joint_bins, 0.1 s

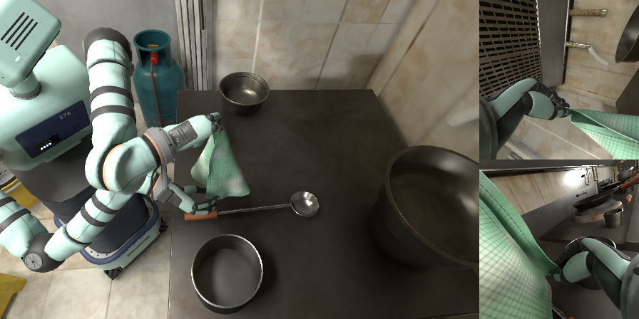R joints 77 13 -38 98 34 -89 146, 617 133 987, 38 83 -41, 90 -43 -4, 4, tips 13 30 105, 17 46 106, 4 47 105. L joints 155 17 -142 55 149 -152 136, 596 168 1205, -14 83 -54, -47 -54 -70, 0, tips 14 -35 105, 20 -41 105, 4 -35 104. Torso joints 132. Camera 845 -116 1613, -33 49 -81, 77 63 7

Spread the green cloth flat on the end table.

128 128 128 128 128 128 128 0 128 130 128 128 128 128 128 127 128 128 128 128 128 128 128 128 0 128 128 128 128 128 128 128 128 128 128
